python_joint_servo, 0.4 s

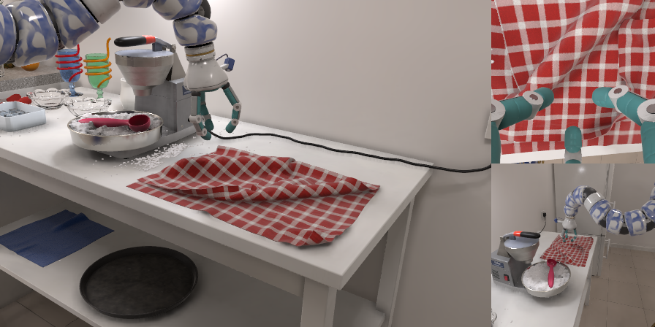R joints 14 2 -16 31 -41 -38 82, 612 -323 120, 15 -12 -98, -48 -88 4, 44, tips 0 -30 146, 26 15 147, -26 15 147. Torso joints 827. Camera -137 -893 406, 78 51 -36, 56 -83 3
arm.servo_j([0.246, 0.039, -0.275, 0.547, -0.708, -0.667, 1.435])
arm.gripper.move(0.044)
arm.move_thumb(0.000, -0.030, 0.146)
arm.move_index(0.026, 0.015, 0.147)
arm.move_middle(-0.026, 0.015, 0.147)
torso.move(0.827)

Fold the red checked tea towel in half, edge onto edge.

arm.servo_j([0.592, 0.114, -0.310, 0.425, -0.638, -0.652, 1.587])
arm.move_index(0.026, 0.015, 0.146)
